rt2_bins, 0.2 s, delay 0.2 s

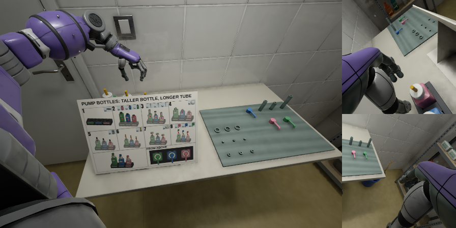R 438 -399 409, 0 0 -100, 100 0 0, 96, tips 15 -12 123, 21 106 124, 4 106 125, -13 107 122. L 455 497 247, 0 0 -100, -69 72 0, 48, tips 15 -15 124, 24 -78 125, 6 -78 126, -10 -40 66. Base. Head 37 46. Camera 132 49 559, 56 42 -72, 60 -80 0

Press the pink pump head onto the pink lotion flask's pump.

0 128 128 128 128 128 128 0 128 128 128 128 128 128 128 128 128 128 128 128 128 128 128 128 128 128 127 128 128 128 128 128 128 128 128 128 128 128 128 155 102 128 128 128
